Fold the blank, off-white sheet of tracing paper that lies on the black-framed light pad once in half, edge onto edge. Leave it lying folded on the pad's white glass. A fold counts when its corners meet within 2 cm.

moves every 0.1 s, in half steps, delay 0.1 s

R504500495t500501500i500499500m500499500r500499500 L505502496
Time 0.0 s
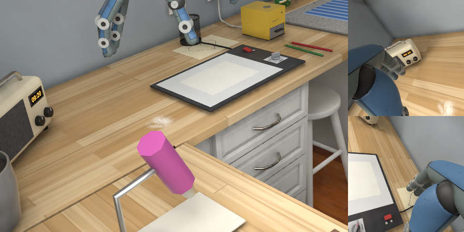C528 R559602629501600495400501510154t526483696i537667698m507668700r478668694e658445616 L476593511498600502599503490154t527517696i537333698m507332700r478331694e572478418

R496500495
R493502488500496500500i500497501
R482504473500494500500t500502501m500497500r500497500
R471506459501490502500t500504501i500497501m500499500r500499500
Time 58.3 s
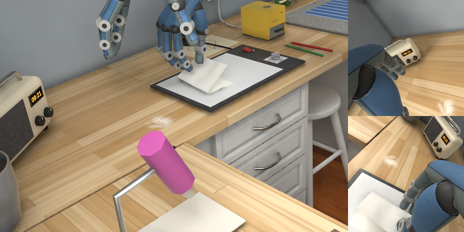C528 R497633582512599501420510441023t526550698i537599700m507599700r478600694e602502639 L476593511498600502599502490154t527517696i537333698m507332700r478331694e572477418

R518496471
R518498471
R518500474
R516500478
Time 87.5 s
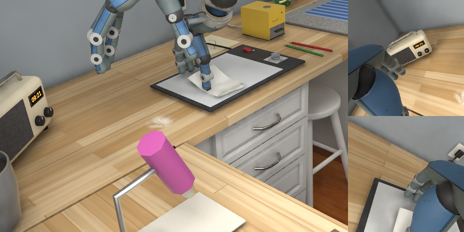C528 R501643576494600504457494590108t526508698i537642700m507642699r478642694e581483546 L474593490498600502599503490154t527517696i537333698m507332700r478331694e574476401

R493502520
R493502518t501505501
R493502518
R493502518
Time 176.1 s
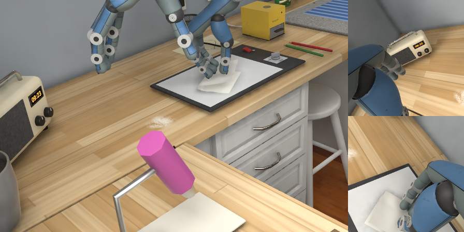C528 R516637577514599491407517534015t526555698i537597700m507594699r478595694e595474603 L474593490498600502599502490154t527517696i537333698m507332700r478331694e574476401

R502468516t501504499i500496499m500499500r500495500
R504472522502500499500t500501500r500502500
R505478526501500494500t501503500r500498500
R506482531500500493500t500498500r500503500
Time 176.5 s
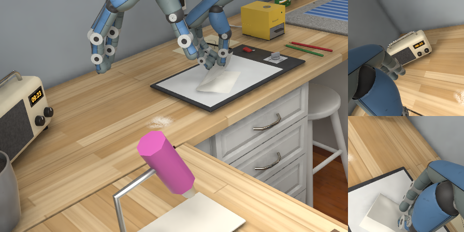C528 R516632579514599491407516534010t526557697i537593699m507594699r478593694e598471603 L474593490498600502599502490154t527517696i537333698m507332700r478331694e574476401

R506486531498500491500t500499500i500501500r500499500
R507492530i500500501r500502500
R509496528
R510500523499500498500i500499500
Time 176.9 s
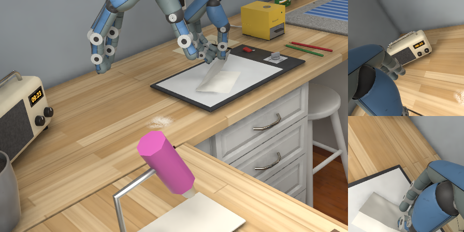C528 R516630585519598490408521534011t526556698i537594700m507593699r478593694e601469604 L474593490498600502599502490154t527517696i537333698m507332700r478331694e574476401

R509502521499500498500
R506506518499500496500
R507506515
R506506508500500497500
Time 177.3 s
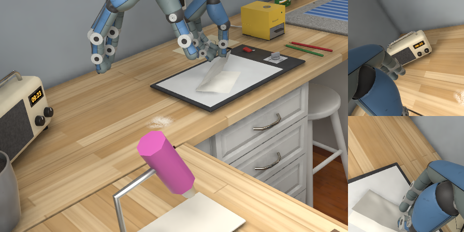C528 R517630588520597489409523534011t526556698i537593700m507593699r478594694e602469607 L474593490498600502599503490154t527517696i537333698m507332700r478331694e574476401

hold
R504502499
hold
hold
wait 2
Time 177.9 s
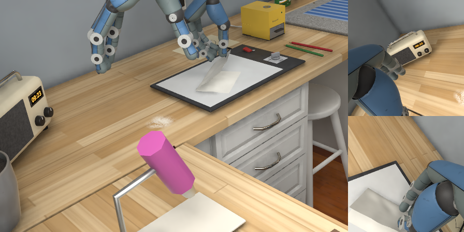C528 R517630589521597488409524534011t526556698i537593700m507593699r478594694e602470609 L474593490498600502599502490154t527517696i537333698m507332700r478331694e574476401

R502500496
R500500497
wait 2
R502502496
hold
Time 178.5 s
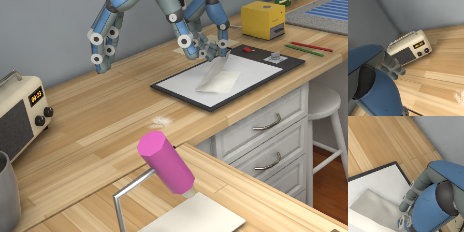C528 R517630589521597488409524534011t526556698i537593700m507593699r478594694e602470609 L474593490498600502599502490154t527517696i537333698m507332700r478331694e574476401

hold
R502500493504500509500t500499500i500502500m500502500r500502500
R504498489507502515500t500497500i500503500m500503500r500503500
R505498484509502518500i500503500
R504496479509504518500t500496500i500504500m500503500r500504500e454516437
